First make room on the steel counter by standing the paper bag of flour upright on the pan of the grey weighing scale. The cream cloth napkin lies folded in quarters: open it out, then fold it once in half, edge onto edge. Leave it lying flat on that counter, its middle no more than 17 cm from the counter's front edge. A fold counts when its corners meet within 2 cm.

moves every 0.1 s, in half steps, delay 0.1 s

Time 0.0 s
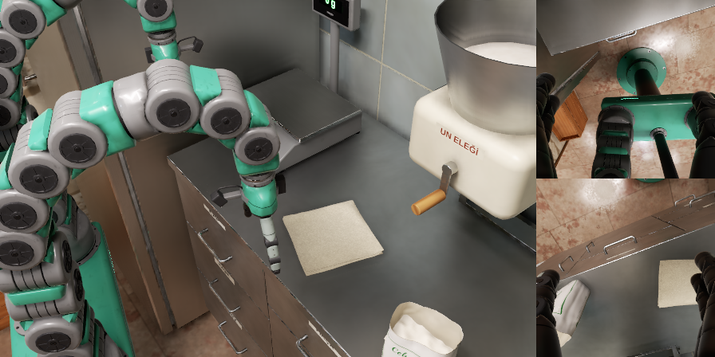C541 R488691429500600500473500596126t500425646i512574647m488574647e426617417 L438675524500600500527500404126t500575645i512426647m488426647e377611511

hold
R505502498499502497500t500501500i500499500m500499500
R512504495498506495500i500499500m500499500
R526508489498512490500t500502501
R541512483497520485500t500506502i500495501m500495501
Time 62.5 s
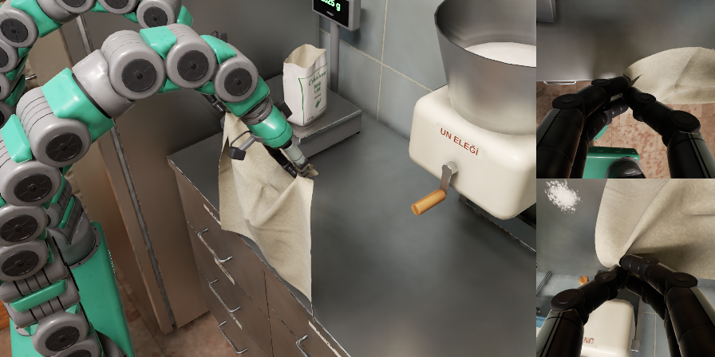C541 R505665445544590507448519584000t500494647i512504648m488506648e419612414 L469665498541591497551475418000t500506647i512495648m488496648e379612503

hold
hold
hold
hold
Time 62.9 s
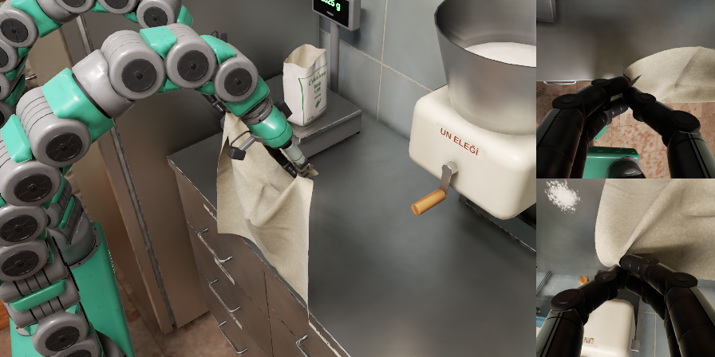C541 R505665445544590507448519584000t500494647i512504648m488506648e419612414 L469665498541591497551475418000t500506647i512495648m488496648e379612503

hold
hold
hold
hold
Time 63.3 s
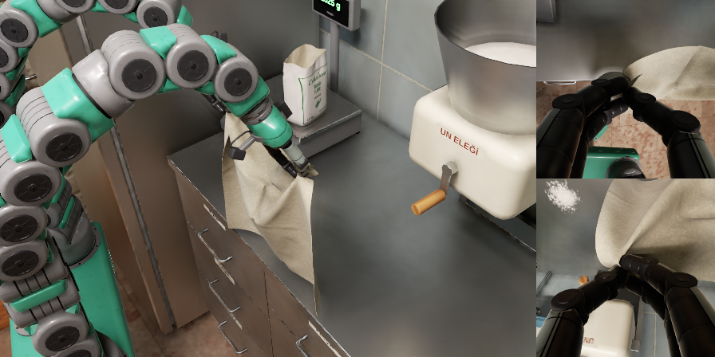C541 R505665445544590507448519584000t500494647i512504648m488506648e419612414 L469665498541591497551475418000t500506647i512495648m488496648e379612503

hold
hold
hold
hold
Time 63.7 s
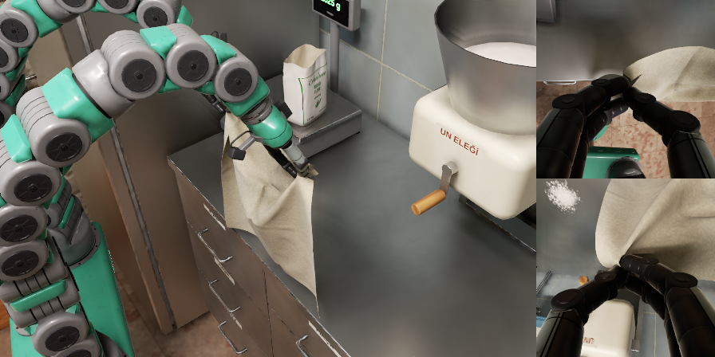C541 R505665445544590507448519584000t500494647i512504648m488506648e419612414 L469665498541591497551475418000t500506647i512495648m488496648e379612503

hold
hold
hold
hold
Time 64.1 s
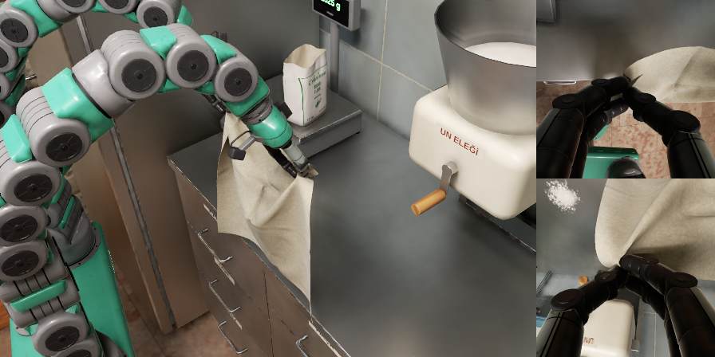C541 R505665445544590507448519584000t500494647i512504648m488506648e419612414 L469665498541591497551475418000t500506647i512495648m488496648e379612503

hold
hold
hold
hold
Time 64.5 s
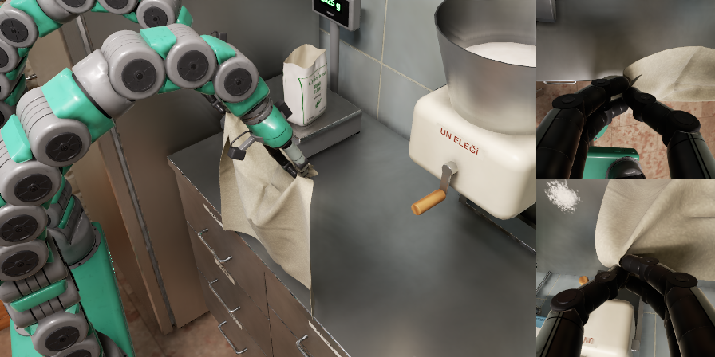C541 R505665445544590507448519584000t500494647i512504648m488506648e419612414 L469664498541591497551475418000t500506647i512495648m488496648e379612503

hold
hold
hold
hold
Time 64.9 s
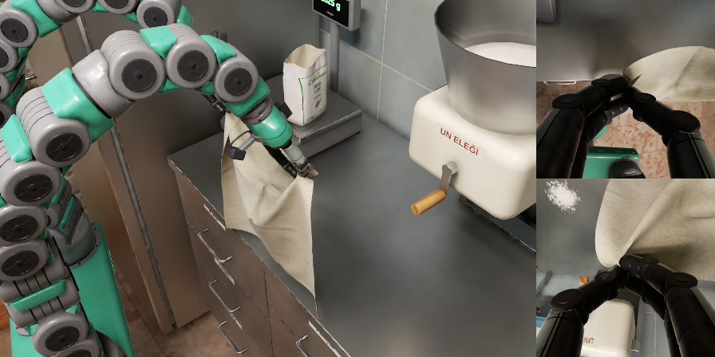C541 R505665445544590507448519584000t500494647i512504648m488506648e419612414 L469665498541591497551475418000t500506647i512495648m488496648e379612503

hold
hold
hold
hold
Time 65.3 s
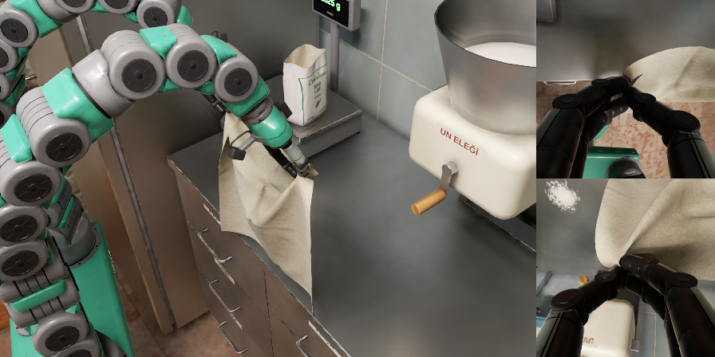C541 R505665445544590507448519584000t500494647i512504648m488506648e419612414 L469665498541591497551475418000t500506647i512495648m488496648e379612503

hold
hold
hold
hold
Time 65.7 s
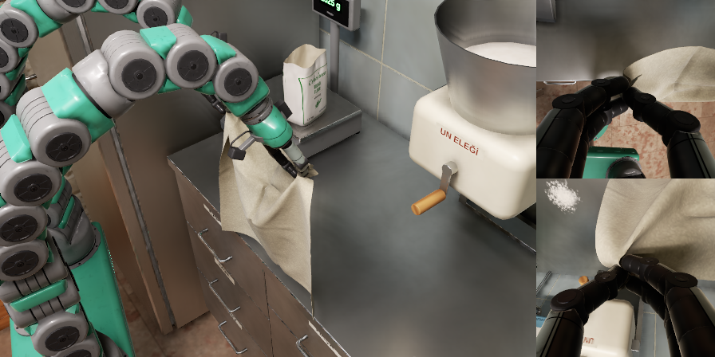C541 R505665445544590507448519584000t500494647i512504648m488506648e419612414 L469664498541591497551475418000t500506647i512495648m488496648e379612503

hold
hold
hold
hold
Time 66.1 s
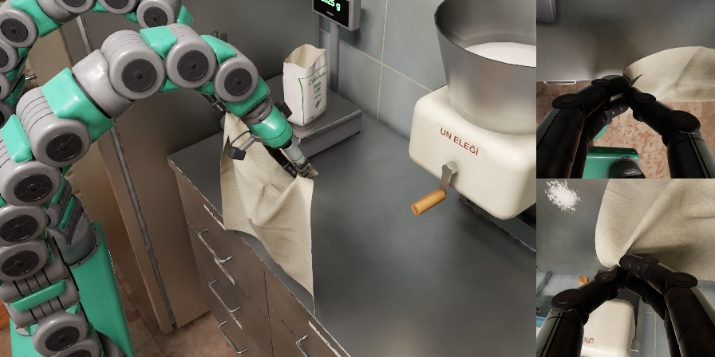C541 R505665445544590507448519584000t500494647i512504648m488506648e419612414 L469665498541591497551475418000t500506647i512495648m488496648e379612503

hold
hold
hold
hold
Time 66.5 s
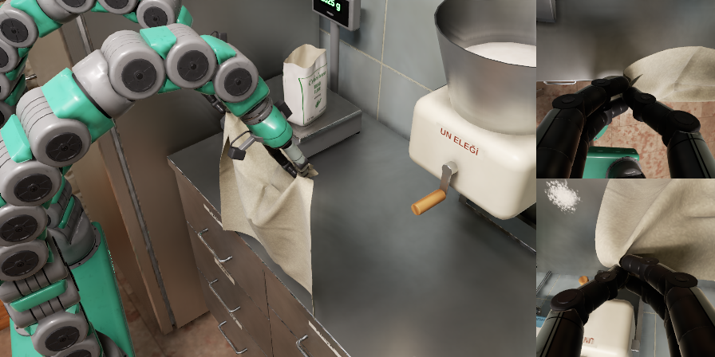C541 R505665445544590507448519584000t500494647i512504648m488506648e419612414 L469665498541591497551475418000t500506647i512495648m488496648e379612503

R496500495 L494500499
R490502488 L485500494e488498505
R482502479 L473502491499500502500
R475502474 L466504487500500504500
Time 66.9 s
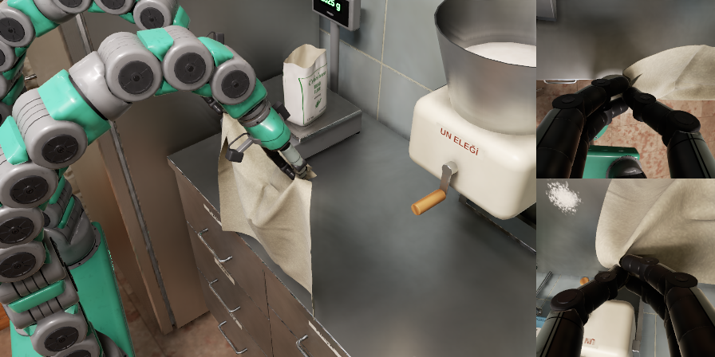C541 R503665442544590507448519584000t500494647i512504648m488506648e416612412 L467665497541591497551475418000t500506647i512495648m488496648e376612504

R472506467e465498477 L460508486500500504500
R473512466500500500500 L460514486500500504500
R476524472501500498500 L466524491498500504500
R485534481501500494500 L479530496
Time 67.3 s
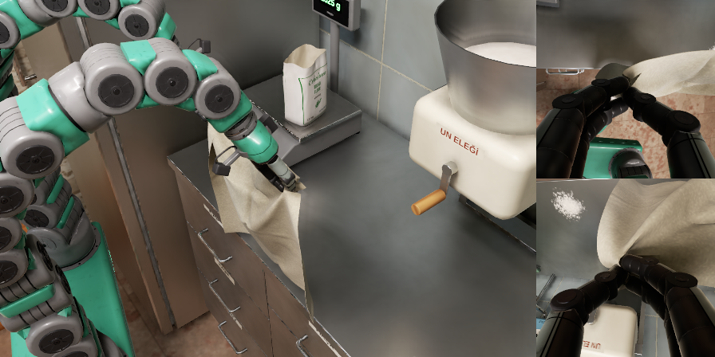C541 R498668436545589507448519584000t500494647i512504648m488506648e409613406 L459668495538592497551476418000t500505647i512495648m488496648e370612502

R505538496500500491500 L499538506501500503500
R521544511501500489500 L519542516504500500500
R541538526502500488500 L537540528507498499500
R550534533503500486500 L551534536511498497500
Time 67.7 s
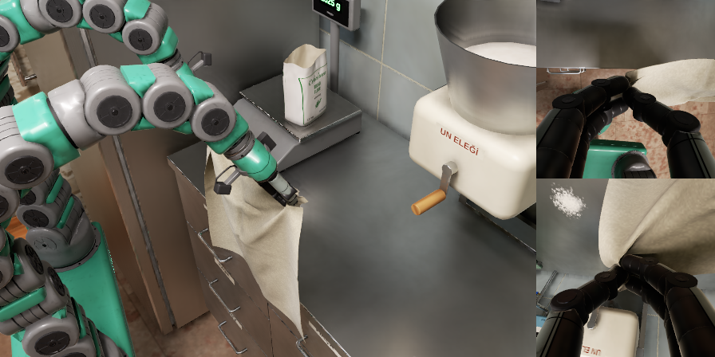C541 R502676438551586508450522584000t500494647i512504648m488506648e408616407 L461676498538593499552478417000t500505647i512495648m488496648e372614502

R564530542504500484500 L565528543513498496500
R570526548503500481500 L570524548513498496500
R573526551503500481500 L573526550513496496500
R573526551505498482500 L574528548514496494500
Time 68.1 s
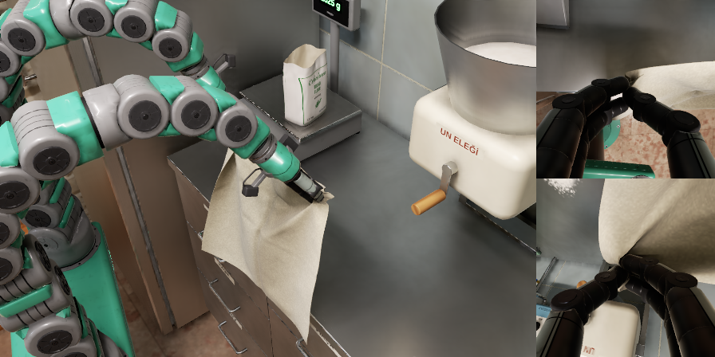C541 R516682447560579509453526584000t500494647i512505648m488506648e416619416 L475682507539592508553484417000t500506647i512495648m488496648e385616502

R572532549505498482500 L573532547514498494500
R568542547504500484500 L569538545513498496500e561522505
R565550545503500486500 L565546545511498497500
R561552543503498486500 L563552540509498496500
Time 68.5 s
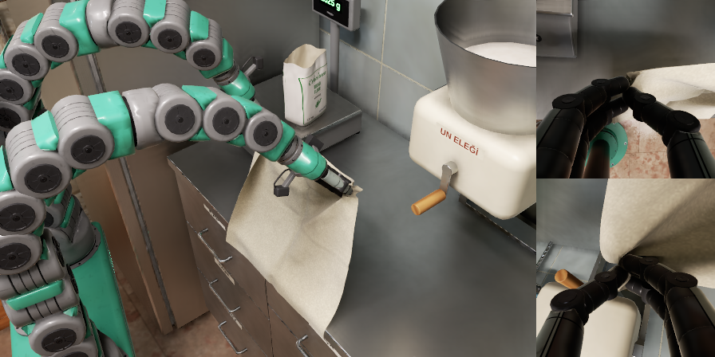C541 R530690457568573510456529585000t500494647i512505648m488506648e426624426 L490689517541590516554491416000t500506647i512495648m488496648e398621503

R559556542503498486500 L563556540509498496500
R561558543503500486500 L560560540511498497500
R561558543503500486500 L560558540509498496500
R558560539502500488500 L558560539509498496500
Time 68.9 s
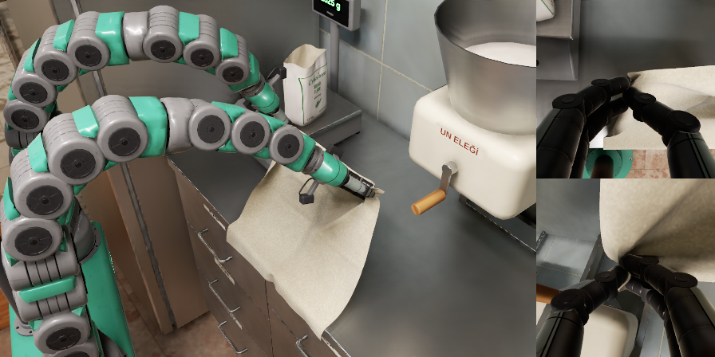C541 R543701465574566511459532585000t500494647i512505648m488506648e436632437 L502701525542588522555495417000t500506647i512495648m488496648e411628503

R557564539501498489500 L558562539508498497500
R557564539502498492500 L558564537508500497500
R551570536 L552568534506500497500
R550572535502500496500 L549574532505500498500
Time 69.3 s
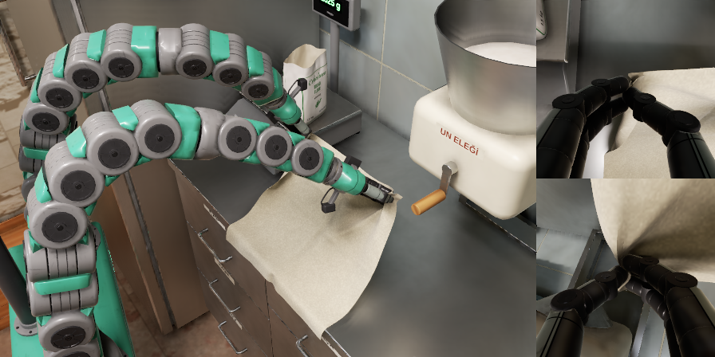C541 R554715473577563512460533585000t500494647i512505648m488506648e447642448 L514715533542587527556499417000t500506647i512495648m488496648e424636505

R547572536 L549572532505498498500
R550574535 L549572532505498498500
R548572534 L547574531
R544570532 L543570529504500497500
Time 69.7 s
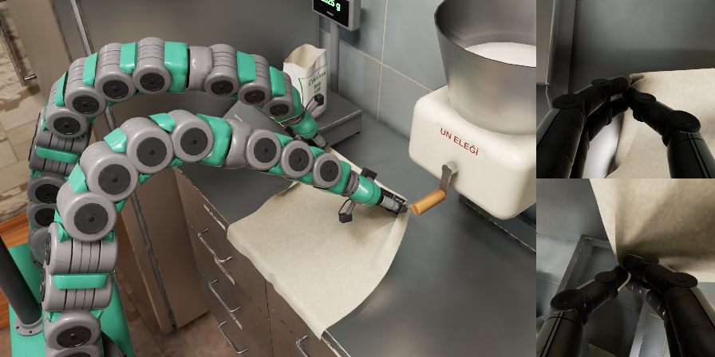C541 R564729479578562512460533586000t500494647i512505648m488506648e458654457 L524729540542586530556502417000t500505647i512495648m488496648e437647508

R542570528 L539570529504500497500
R538566527 L536568526503500499500
R535564523 L534562525
R534560522 L531560523
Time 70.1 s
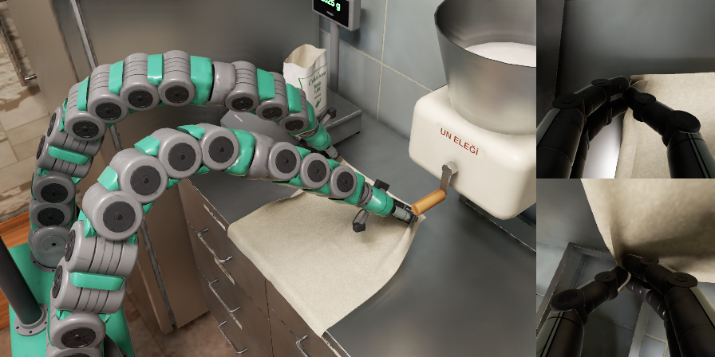C541 R572743485578562512460533586000t500494647i512505648m488506648e467666463 L532743545542585532557503418000t500505647i512495648m488496648e446657512

R531558518 L529558522
R529554517500498500500 L525552522
R527546517 L523546521
R525540513501498503500 L519540519501500498500
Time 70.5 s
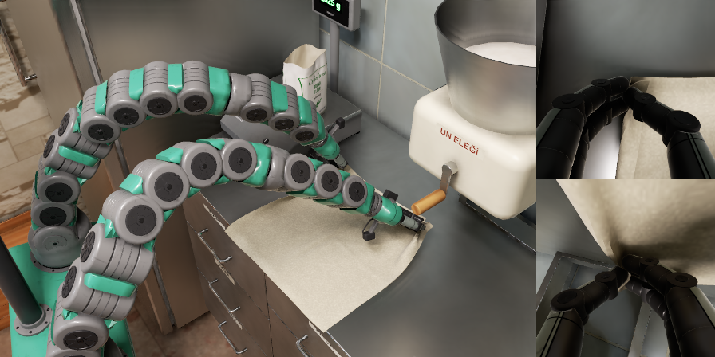C541 R578754488577562512460533585000t500494647i512505648m488506648e473676466 L537754550542585532557503418000t500505647i512495648m488496648e453665516

R521534507500500504500 L517532515
R517524507 L511524513
R513514505 L509516509
R508510502501500503500 L505510507
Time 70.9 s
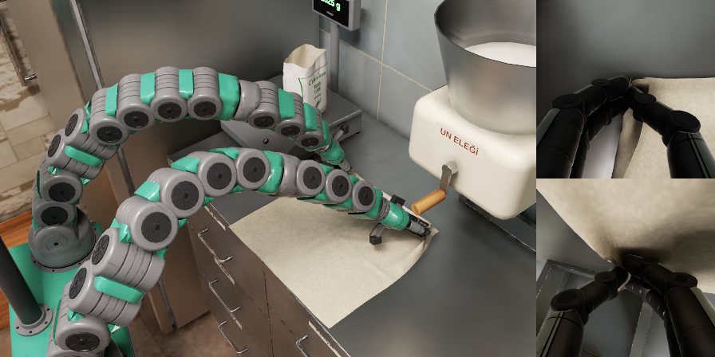C541 R582760490576564512459533585000t500494647i512505648m488506648e478681465 L540759553542585532557503418000t500506647i512495648m488496648e456670518

hold
R500502500500498500500
hold
hold
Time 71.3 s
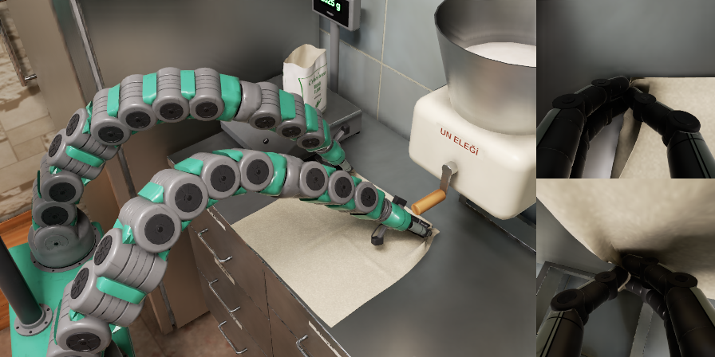C541 R583760490576564512459532585000t500494647i512505648m488506648e479681465 L540760553542585532557503418000t500506647i512495648m488496648e457670518

hold
hold
hold
hold
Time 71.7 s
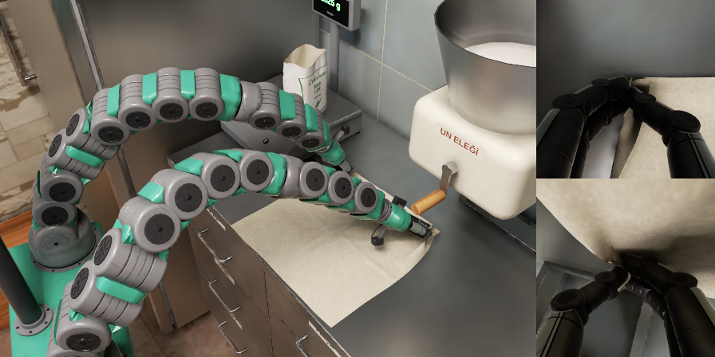C541 R582760490576564512459532585000t500494647i512505648m488506648e479681465 L540760553542585532557503418000t500506647i512495648m488496648e457670518

hold
hold
hold
hold
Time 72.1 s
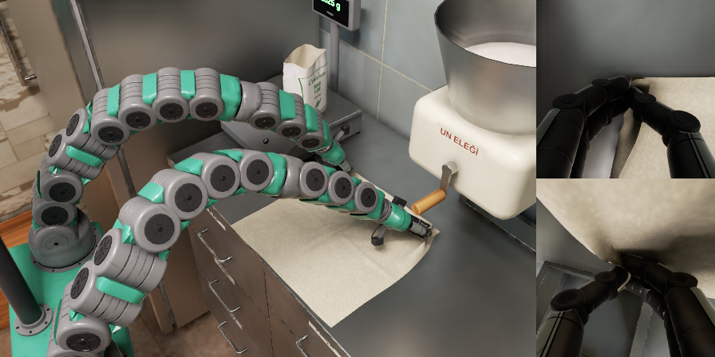C541 R582760490576564512459532585000t500494647i512505648m488506648e479681465 L540760553542585532557503418000t500506647i512495648m488496648e457670518

hold
hold
hold
hold
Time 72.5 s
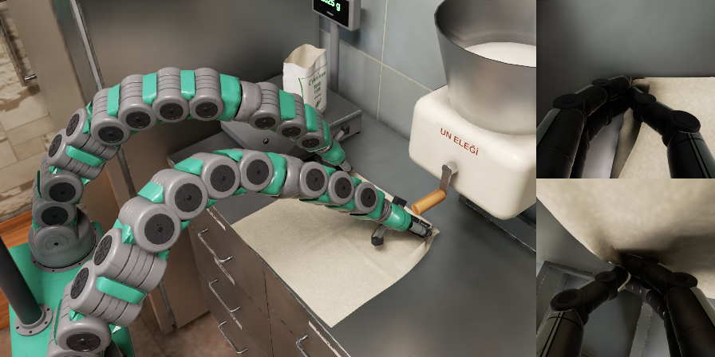C541 R582760490576564512459532585000t500494647i512505648m488506648e479681465 L540760553542585532557503418000t500506647i512496648m488496648e457670518

hold
hold
hold
hold
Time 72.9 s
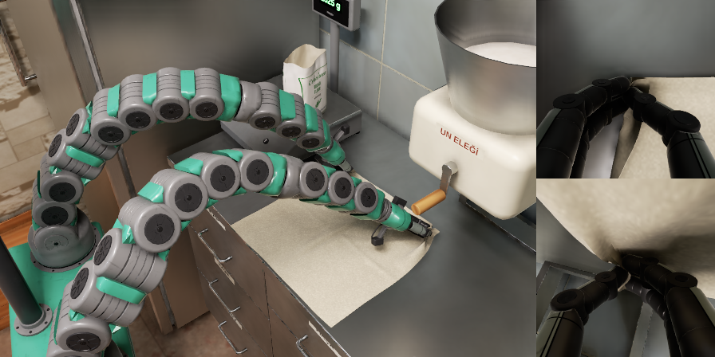C541 R582760490576564512459532585000t500494647i512505648m488506648e479681465 L540760553542585532557503418000t500506647i512496648m488496648e457670518

hold
hold
hold
hold
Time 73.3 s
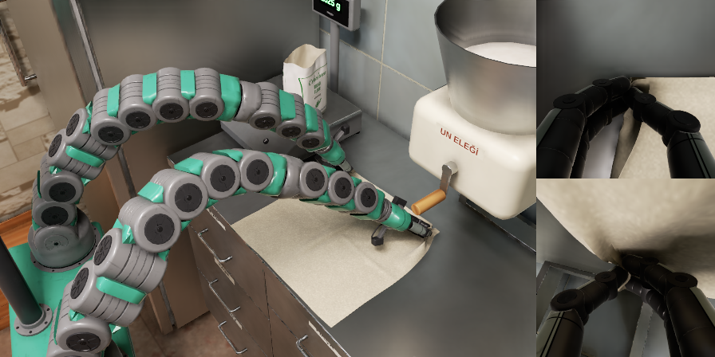C541 R582760490576564512459532585000t500494647i512505648m488506648e479681465 L540760553542585532557503418000t500505647i512496647m488496648e457670518

hold
hold
hold
hold
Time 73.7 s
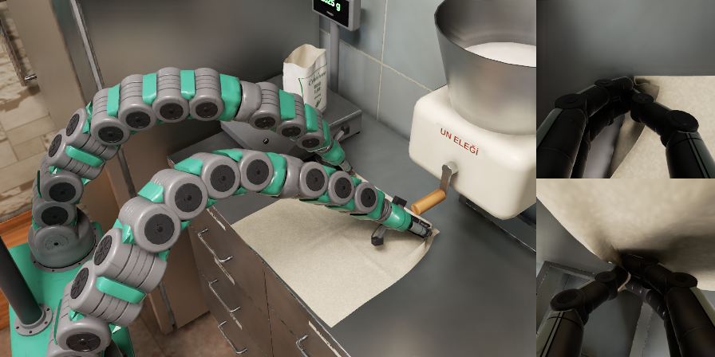C541 R582760490576564512459532585000t500494647i512505648m488506648e479681465 L540760553542585532557503418000t500503646i512498647m488499647e457670518

hold
hold
hold
hold
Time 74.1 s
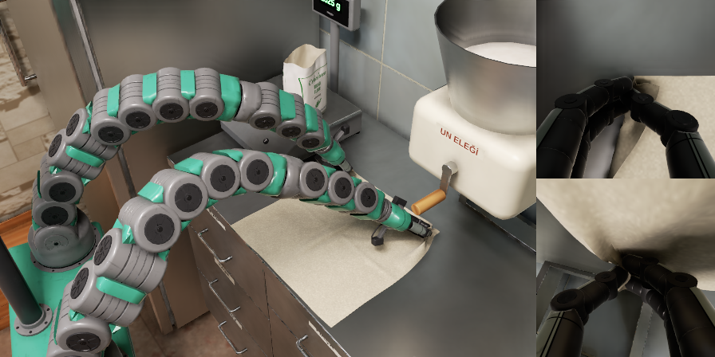C541 R582760490576564512459532585000t500494647i512505648m488506648e479681465 L540760553542585532557503418000t500503646i512498647m488499647e457670518

hold
Rt500509496i500492496m500493497 Lt500495497i500504498m500504498
Rt500500497i500501497m500501498 Lt500503498i500496499m500496499
Rt500489499i500511499m500510499 Lt500514500i500486500m500486500
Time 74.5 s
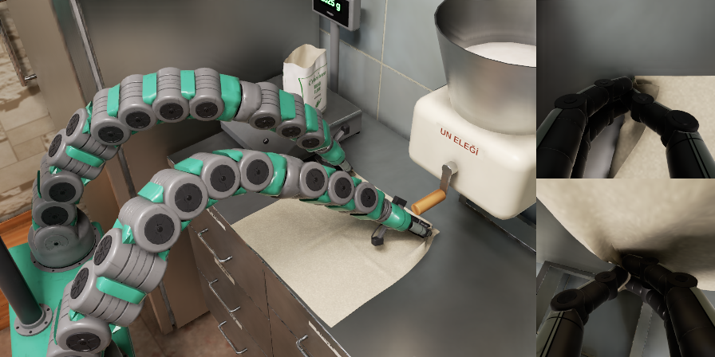C541 R582760490576564512459532585000t500494646i512505648m488506647e479681465 L540760553542585532557503418000t500504645i512498646m488498646e457670518

Rt500485499i500515499m500514499 Lt500517500i500482500m500482500
Rt500486500i500514500 Li500485501
Rt500493500i500511500
Ri500509501 Lt500503500
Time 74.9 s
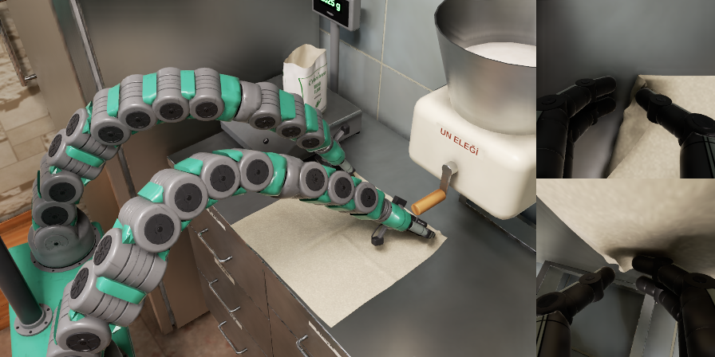C541 R583760490576564512459532585021t500479645i512516645m488519646e479681465 L540760553542585532557503418022t500520645i512481647m488481646e457670518

Ri500508501m500501500
Ri500508502
Ri500508502
hold
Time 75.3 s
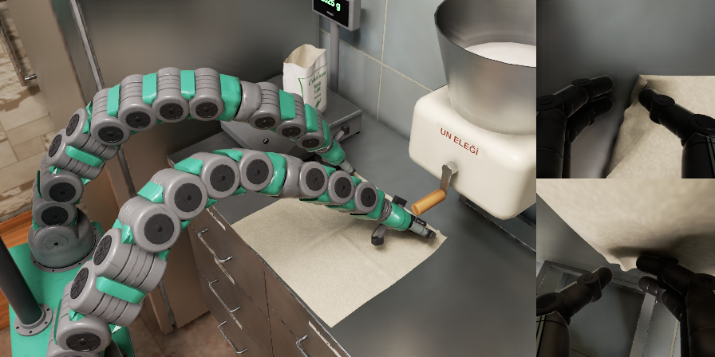C541 R582760490576564513459532585023t500479646i512518645m488520646e479681465 L540760553542585532557503418024t500521645i512480647m488480646e457670518

Ri500508503
Ri500508503
Ri500508503
R498502499i500508503 L498498499
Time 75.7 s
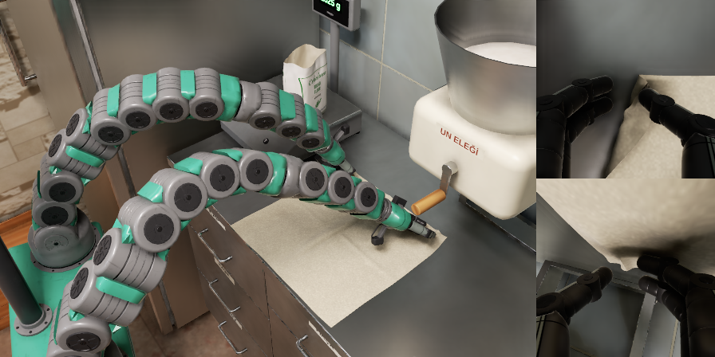C541 R582760490576564513458532585023t500479646i512519646m488520646e479681464 L540760553542585532557503418024t500521645i512480647m488480646e457670518

R496498495i500509503 L495494497
R491488491500502500500 L488484494499500502500
R483478485 L480474490498502504500
R474464480503506504500i500503501 L473464483499506506500
